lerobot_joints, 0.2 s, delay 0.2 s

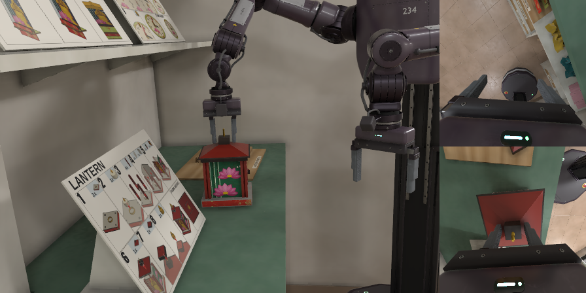R joints -52 135 26 96 -53 22 90, 500 -357 191, 0 0 -100, -68 73 0, 49. L joints 84 33 -92 89 -84 -5 146, 503 144 160, 0 0 -100, 0 -100 0, 110. Torso joints 824. Base. Camera 1336 541 479, -65 -72 -25, -73 68 -7
{"right_j1.pos": -52.3, "right_j2.pos": 134.6, "right_j3.pos": 26.4, "right_j4.pos": 96.0, "right_j5.pos": -52.8, "right_j6.pos": 21.7, "right_j7.pos": 90.2, "right_grip.pos": 44, "left_j1.pos": 83.6, "left_j2.pos": 33.4, "left_j3.pos": -92.0, "left_j4.pos": 89.4, "left_j5.pos": -84.3, "left_j6.pos": -5.4, "left_j7.pos": 145.8, "left_grip.pos": 100, "t1.pos": 824.5, "forward.pos": 0.0, "left.pos": 0.0, "turn_left.pos": 0.0}

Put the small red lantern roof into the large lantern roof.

{"right_j1.pos": -51.2, "right_j2.pos": 134.6, "right_j3.pos": 26.3, "right_j4.pos": 96.4, "right_j5.pos": -53.6, "right_j6.pos": 22.1, "right_j7.pos": 90.1, "right_grip.pos": 51, "left_j1.pos": 83.6, "left_j2.pos": 33.4, "left_j3.pos": -92.0, "left_j4.pos": 89.3, "left_j5.pos": -84.3, "left_j6.pos": -5.4, "left_j7.pos": 145.8, "left_grip.pos": 100, "t1.pos": 824.5, "forward.pos": 0.0, "left.pos": 0.0, "turn_left.pos": 0.0}
